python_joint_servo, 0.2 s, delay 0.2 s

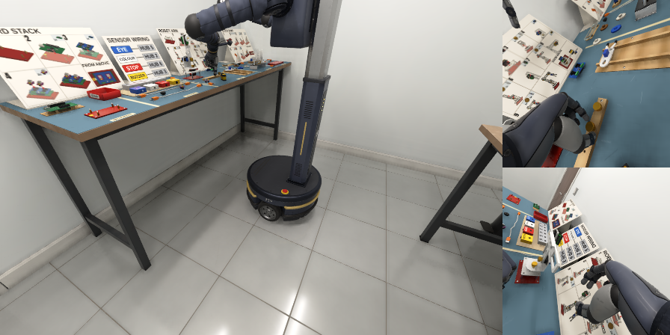R joints 78 30 -61 66 93 -59 -27, 701 -102 1092, 14 21 -97, 55 79 26, 33, tips 15 23 124, 24 71 125, 6 71 125, -10 40 66, -22 39 59. L joints 69 30 -90 98 50 -50 36, 540 14 883, 0 0 -100, -75 67 0, 12, tips 15 -28 124, 15 -66 125, 6 -43 74, -10 -40 66, -22 -39 59. Torso joints 729. Base. Camera -370 1203 1127, 39 -73 -55, -88 -48 2
right.servo_j([1.356, 0.517, -1.064, 1.153, 1.616, -1.025, -0.479])
right.gripper.move(0.033)
right.move_thumb(0.015, 0.023, 0.124)
right.move_index(0.024, 0.071, 0.125)
right.move_middle(0.006, 0.071, 0.125)
right.move_ring(-0.010, 0.040, 0.066)
right.move_little(-0.022, 0.039, 0.059)
left.servo_j([1.212, 0.531, -1.571, 1.715, 0.874, -0.881, 0.630])
left.gripper.move(0.012)
left.move_thumb(0.015, -0.028, 0.124)
left.move_index(0.015, -0.066, 0.125)
left.move_middle(0.006, -0.043, 0.074)
left.move_ring(-0.010, -0.040, 0.066)
left.move_little(-0.022, -0.039, 0.059)
torso.move(0.729)
base.move(0.000, 0.000, 0.000)

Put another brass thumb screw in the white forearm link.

right.move_middle(0.006, 0.071, 0.126)
right.move_ring(-0.010, 0.041, 0.066)
right.move_little(-0.021, 0.040, 0.059)
left.servo_j([1.202, 0.526, -1.573, 1.706, 0.862, -0.873, 0.632])
left.gripper.move(0.006)
left.move_thumb(0.015, -0.032, 0.124)
left.move_index(0.015, -0.062, 0.125)
left.move_middle(0.006, -0.044, 0.074)
left.move_little(-0.021, -0.039, 0.060)
